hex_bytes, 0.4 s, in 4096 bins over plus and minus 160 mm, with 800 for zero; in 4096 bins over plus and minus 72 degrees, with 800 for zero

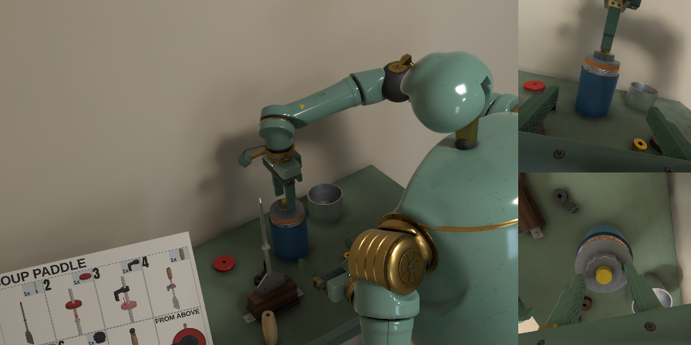R -49 1056 1342, 0 100 0, -44 0 90, 49. L 36 1115 1195, -45 2 89, 89 -1 45, 110. Base. Camera 1223, -6 59 81, 99 10 0

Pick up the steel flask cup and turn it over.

7E381271B8008008008D07FB96690880C7B37FD000800800800
